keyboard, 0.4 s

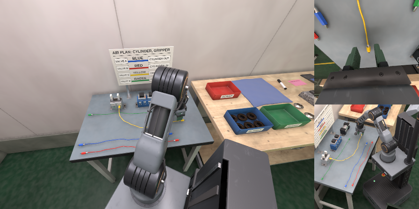R 146 656 526, 7 100 1, -19 1 98, 39. Base. Head -65 46. Camera 722, 0 72 70, 100 0 0

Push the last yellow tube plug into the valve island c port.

> d11 f1 s2 e2
